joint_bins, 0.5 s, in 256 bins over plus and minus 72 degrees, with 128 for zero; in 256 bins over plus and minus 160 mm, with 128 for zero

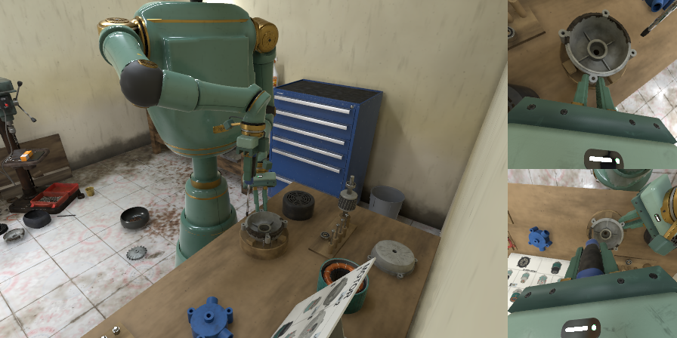R joints 82 12 -105 105 103 -100 -86, 351 -25 258, 8 -11 -99, -54 83 -14, 29. L joints -11 15 -41 105 5 -55 35, 312 50 85, 56 -31 -77, -47 -88 0, 15. Torso joints 519. Base. Camera 971 -456 676, -72 52 -47, 58 82 1

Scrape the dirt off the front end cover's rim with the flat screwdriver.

131 124 125 122 135 131 160 44 128 128 128 128 128 128 128 1 128 128 128 128
